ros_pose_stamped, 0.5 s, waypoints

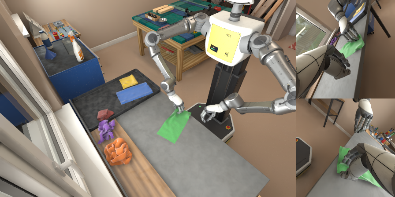R 486 -9 19, 0 0 -100, -11 99 0, 29, tips 15 28 134, 25 73 135, 6 74 135, -11 74 132. L 433 214 71, 31 5 -95, -64 75 -17, 6, tips 17 -39 134, 25 -61 136, 6 -62 135, -11 -62 131. Base. Camera 1138 607 1061, -37 -59 -72, -81 59 -7
right_pose: {position: {x: 0.4861, y: -0.0089, z: 0.0186}, orientation: {x: 0.056, y: -0.998, z: -0.001, w: 0.001}}
right_gripper: {position: 0.0293}
right_thumb: {thumb_x: 0.0148, thumb_y: 0.0281, thumb_z: 0.1344}
right_index: {index_x: 0.0251, index_y: 0.0733, index_z: 0.1354}
right_middle: {middle_x: 0.0065, middle_y: 0.0738, middle_z: 0.1352}
right_ring: {ring_x: -0.0111, ring_y: 0.0740, ring_z: 0.1316}
left_pose: {position: {x: 0.4327, y: 0.2143, z: 0.0711}, orientation: {x: -0.352, y: 0.922, z: -0.033, w: 0.155}}
left_gripper: {position: 0.0057}
left_thumb: {thumb_x: 0.0167, thumb_y: -0.0395, thumb_z: 0.1343}
left_index: {index_x: 0.0251, index_y: -0.0612, index_z: 0.1358}
left_middle: {middle_x: 0.0065, middle_y: -0.0616, middle_z: 0.1353}
left_ring: {ring_x: -0.0113, ring_y: -0.0621, ring_z: 0.1313}
base: {forward: 0.0000, left: 0.0000, turn_left: 0.000}

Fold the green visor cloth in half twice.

right_pose: {position: {x: 0.4855, y: 0.0016, z: 0.0253}, orientation: {x: 0.067, y: -0.998, z: 0.004, w: 0.002}}
right_gripper: {position: 0.0264}
right_thumb: {thumb_x: 0.0152, thumb_y: 0.0287, thumb_z: 0.1346}
right_index: {index_x: 0.0245, index_y: 0.0725, index_z: 0.1353}
right_middle: {middle_x: 0.0065, middle_y: 0.0728, middle_z: 0.1357}
right_ring: {ring_x: -0.0111, ring_y: 0.0737, ring_z: 0.1316}
left_pose: {position: {x: 0.4326, y: 0.2143, z: 0.0712}, orientation: {x: -0.353, y: 0.922, z: -0.033, w: 0.155}}
left_gripper: {position: 0.0060}
left_thumb: {thumb_x: 0.0166, thumb_y: -0.0395, thumb_z: 0.1343}
left_index: {index_x: 0.0251, index_y: -0.0611, index_z: 0.1358}
left_middle: {middle_x: 0.0065, middle_y: -0.0612, middle_z: 0.1351}
left_ring: {ring_x: -0.0113, ring_y: -0.0623, ring_z: 0.1318}
base: {forward: -0.0001, left: 0.0000, turn_left: 0.000}
